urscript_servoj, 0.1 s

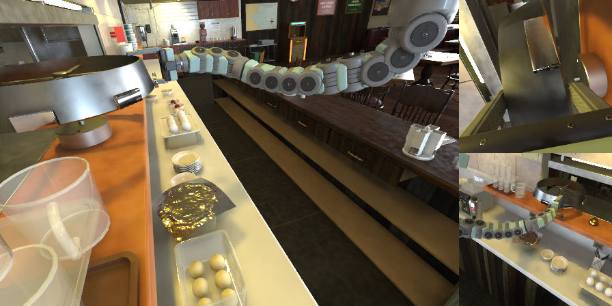R joints 36 26 4 8 80 -19 -158, 911 -370 1579, 98 20 1, 1 0 -100, 93. Torso joints 590. Base. Camera 855 525 1713, -25 -82 -51, -94 32 -6
servoj([0.6272, 0.4493, 0.0764, 0.1354, 1.4005, -0.3330, -2.7599])
rq_move(41)
set_torso([0.590])
set_base([0.000, 0.000, 0.0000])

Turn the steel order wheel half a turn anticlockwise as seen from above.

rq_move(9)
set_base([0.000, 0.000, 0.0001])
